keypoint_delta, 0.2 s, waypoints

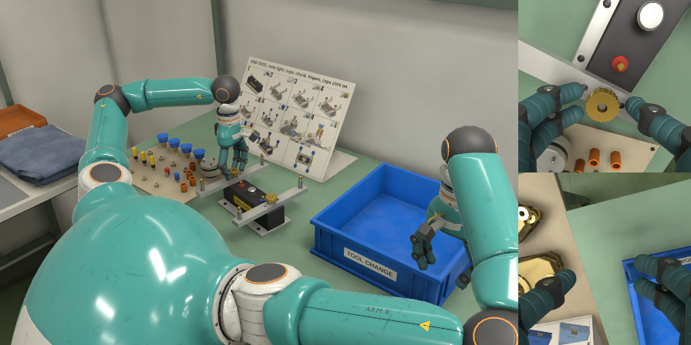R 292 591 626, 0 100 0, -61 0 79, 51, tips 0 -34 145, 12 34 147, -12 34 147. L -100 680 1133, 0 100 2, -45 2 -89, 36, tips 0 27 145, 12 -26 146, -12 -26 147. Camera 774, -2 52 85, 100 4 0

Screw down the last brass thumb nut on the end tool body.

R500500500t500500500i500500500m500500500 L502500500523500489473500510t500500500i500500500m500500500
